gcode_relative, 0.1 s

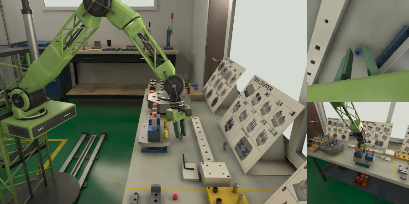R 923 36 18, 19 -9 -98, -42 -91 0, 28. Camera 1154 -875 535, -35 87 -35, 93 37 0

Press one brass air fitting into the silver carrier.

G91 G1 X0.2 Y0.0 Z-0.4
